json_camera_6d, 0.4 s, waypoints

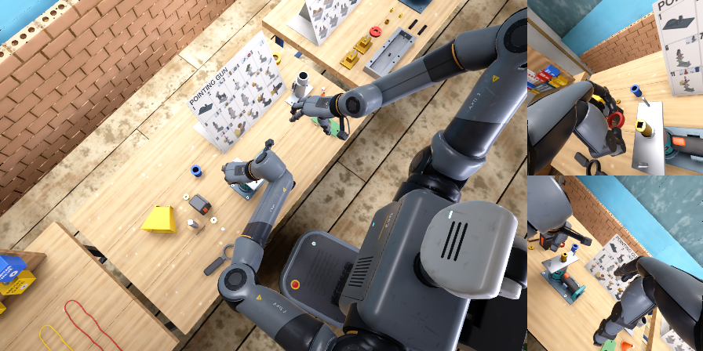R 147 -162 1012, 0 29 96, -89 -44 13, 96, tips 17 -13 122, 29 106 123, 6 107 125, -18 107 121. L -88 1 1132, -1 28 96, 100 8 -2, 13, tips 17 -25 107, 26 -65 108, 6 -44 70, -13 -41 63. Base. Camera 1302, 0 -29 -96
{"right": {"position": [0.147, -0.162, 1.012], "rotation": [-0.457, 0.851, -0.260, -0.889, -0.437, 0.134], "gripper": 0.096, "thumb": [0.017, -0.013, 0.122], "index": [0.029, 0.106, 0.123], "middle": [0.006, 0.107, 0.125], "ring": [-0.018, 0.107, 0.121]}, "left": {"position": [-0.088, 0.001, 1.132], "rotation": [0.082, -0.956, 0.281, 0.997, 0.081, -0.016], "gripper": 0.013, "thumb": [0.017, -0.025, 0.107], "index": [0.026, -0.065, 0.108], "middle": [0.006, -0.044, 0.070], "ring": [-0.013, -0.041, 0.063]}, "base": [0.000, 0.000, 0.000]}

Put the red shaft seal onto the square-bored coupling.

{"right": {"position": [0.146, -0.162, 1.012], "rotation": [-0.457, 0.851, -0.260, -0.890, -0.437, 0.134], "gripper": 0.096, "thumb": [0.017, -0.013, 0.122], "index": [0.029, 0.106, 0.124], "middle": [0.006, 0.107, 0.125], "ring": [-0.018, 0.107, 0.121]}, "left": {"position": [-0.070, -0.019, 1.153], "rotation": [0.082, -0.956, 0.280, 0.997, 0.081, -0.016], "gripper": 0.013, "thumb": [0.017, -0.024, 0.107], "index": [0.026, -0.064, 0.108], "middle": [0.006, -0.044, 0.071], "ring": [-0.013, -0.041, 0.063]}, "base": [0.000, 0.000, 0.001]}
